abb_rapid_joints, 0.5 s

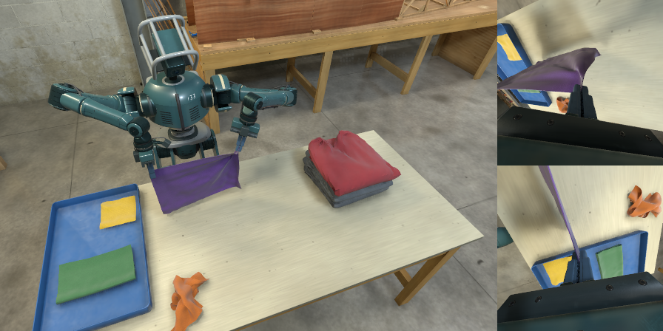R joints 140 36 -127 113 -65 69 -30, 435 -157 1085, 20 1 -98, 98 4 20, 2. L joints 97 63 -71 116 -71 90 -143, 405 204 1110, 15 -33 -93, 38 89 -26, 2. Torso joints 389. Base. Camera 1326 -28 1938, -68 20 -70, 29 96 0
T_ROB_R: MoveAbsJ [139.9,36.3,-126.6,112.8,-65.2,68.9,-30.3], vmax, fine, tool0;
T_ROB_R: g_MoveTo 2.0;
T_ROB_L: MoveAbsJ [97.4,62.7,-71.0,116.2,-71.5,90.0,-143.4], vmax, fine, tool0;
T_ROB_L: g_MoveTo 2.0;
Set_torso [388.7];
Set_base [0.0,0.0,0.0];

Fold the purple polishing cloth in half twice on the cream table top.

T_ROB_R: MoveAbsJ [135.4,33.5,-125.9,104.4,-65.8,68.7,-34.6], vmax, fine, tool0;
T_ROB_R: g_MoveTo 0.0;
T_ROB_L: MoveAbsJ [96.2,58.8,-71.6,109.0,-74.8,89.5,-146.1], vmax, fine, tool0;
T_ROB_L: g_MoveTo 0.0;
